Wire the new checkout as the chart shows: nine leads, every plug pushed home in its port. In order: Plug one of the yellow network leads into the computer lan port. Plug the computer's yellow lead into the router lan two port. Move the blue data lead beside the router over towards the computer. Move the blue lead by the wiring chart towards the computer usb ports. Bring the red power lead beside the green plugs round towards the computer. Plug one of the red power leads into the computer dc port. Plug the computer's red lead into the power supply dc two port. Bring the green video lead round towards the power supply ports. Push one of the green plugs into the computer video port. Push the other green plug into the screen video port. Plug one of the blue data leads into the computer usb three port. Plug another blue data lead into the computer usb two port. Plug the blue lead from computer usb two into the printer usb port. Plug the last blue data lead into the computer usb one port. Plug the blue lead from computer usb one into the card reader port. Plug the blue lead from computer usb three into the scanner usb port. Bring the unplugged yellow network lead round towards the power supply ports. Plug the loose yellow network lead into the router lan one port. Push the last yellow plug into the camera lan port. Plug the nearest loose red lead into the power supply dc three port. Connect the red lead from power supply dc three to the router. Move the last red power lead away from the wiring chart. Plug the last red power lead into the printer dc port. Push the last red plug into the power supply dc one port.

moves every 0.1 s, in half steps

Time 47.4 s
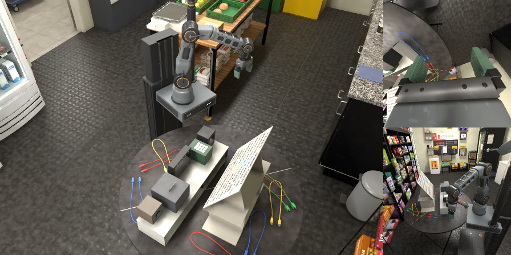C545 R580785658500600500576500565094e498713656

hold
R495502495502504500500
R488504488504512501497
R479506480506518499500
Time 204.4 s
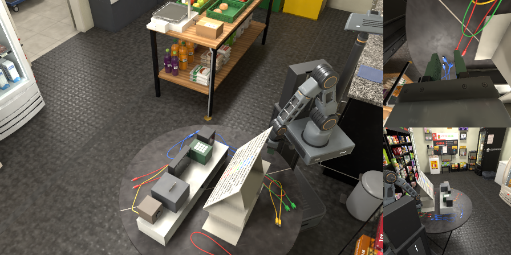C545 R617838546500600501462500407030e659716560

R538502451498464498500
R534506451500464498500
R529510448500462500500
R523514443498462500500
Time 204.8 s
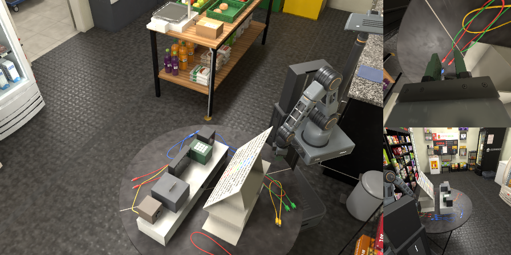C545 R625840535500600501490501400030e661716556

R522514441498464500500
R518516438500464500500
R516520438500462500500
R512524437498464498500
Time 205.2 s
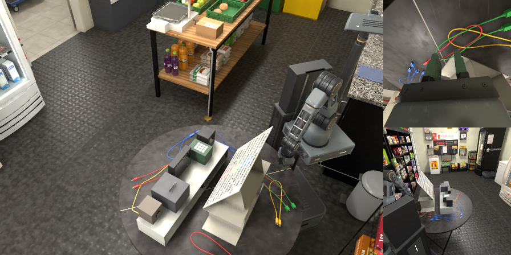C545 R629844521500600501520501402030e659719547

R511524435498464498500
R510522437498464500500
R510520441498468500500
R508518449500472500500
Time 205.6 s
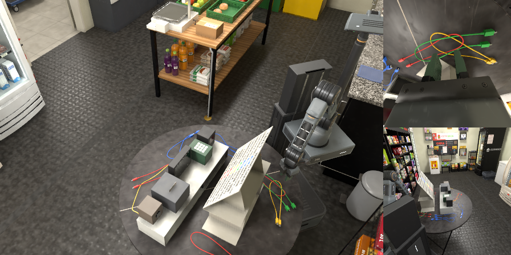C545 R631849507500600500545500411030e657724537

R507514459500478500500
R505510468498482500500
R504506478498488500500
R502504488500494500500
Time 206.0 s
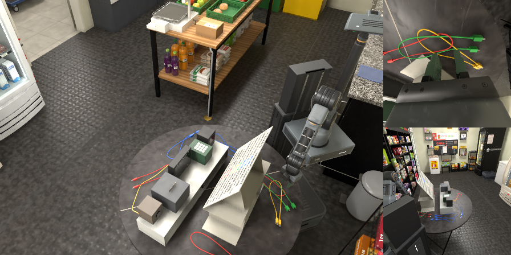C545 R633851500500600500557500418030e656726532

hold
hold
hold
hold
R500512498505498493503
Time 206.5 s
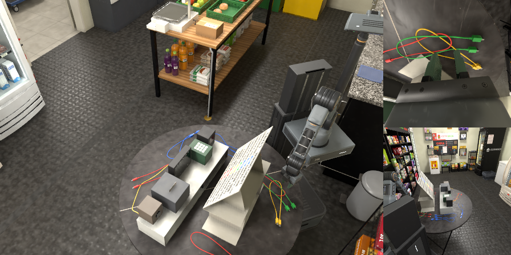C545 R633851500500600500558500418030e656727532

R503528494513496484494
R505538495516496478500
R507540495518496477488
R507542497518496475500
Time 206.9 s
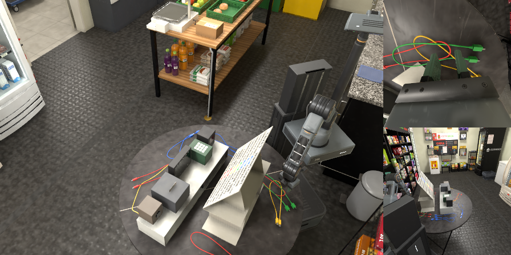C545 R634859499515598512560500420030e650735524

R505542495518496477488
R503542496512498486500
R502540498505498493500
R500534500
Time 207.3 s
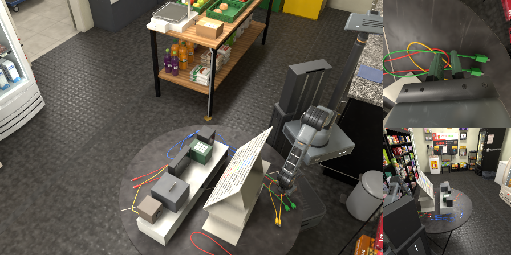C545 R635868498527594522562500422018e644745517

R500528502
R500520500
R500514500500500500503
hold
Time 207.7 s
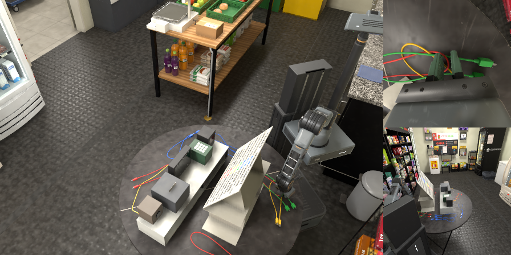C545 R634873498527594522562500422018e642749515

R500502500
hold
R500500500500500500496
hold
hold
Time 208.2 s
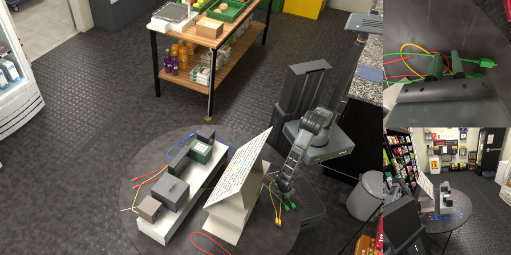C545 R634873498527594522562500422021e642749515

R500500500500500500479
hold
hold
hold
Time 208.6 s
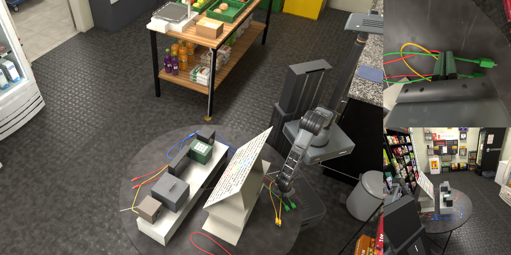C545 R634873498527594522562500422003e642749515

hold
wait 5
R500490500
R502480502
R503472505
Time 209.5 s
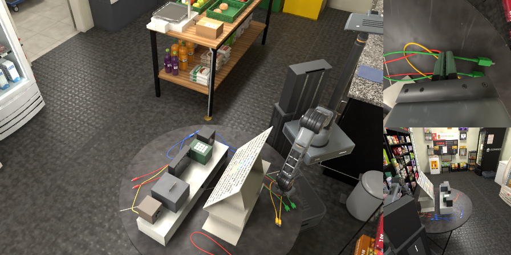C545 R635870498527594522562500422003e643748516

R504466503
R504460503500500500500
R506458503
R505458505500500502500
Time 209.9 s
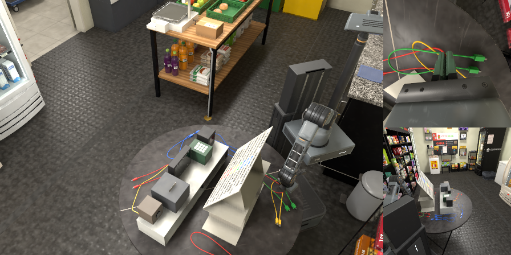C545 R636861499527594521562500422003e646741520

R503460507497500504500
R501458506497500504500
R501458506497500504500
R501458506495500505500
